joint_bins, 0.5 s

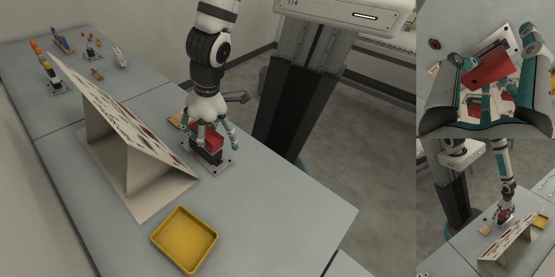R joints 10 48 111 -6 22 5, 520 -91 908, -2 -3 -100, 98 -18 -1, 43, tips 0 -30 147, 89 -29 145, 18 24 145, -17 24 146, -90 -29 145. Torso joints 853. Base. Camera 862 157 1334, -57 -39 -73, -59 81 3

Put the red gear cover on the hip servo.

128 129 128 128 128 128 45 128 128 128 128 128 128 129 128 129 127 128 128 128 128 128 128 128 128 128
